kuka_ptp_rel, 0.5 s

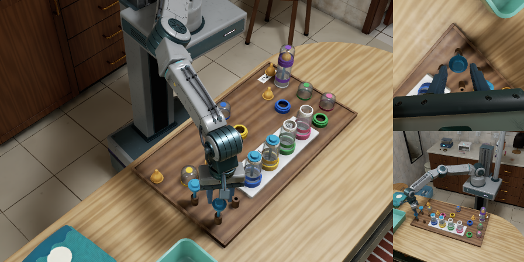R joints -131 -77 -120 43 -59 80 22, 665 -365 135, 0 0 -100, -56 -83 0, 41. Torso joints 585. Base. Camera 1181 -906 1260, -49 43 -76, 65 76 1

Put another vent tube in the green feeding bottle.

PTP_REL {A1 -0.03, A2 -0.80, A3 -0.24, A4 0.00, A5 -0.32, A6 -0.75, A7 0.03}
GRIP(30.1)
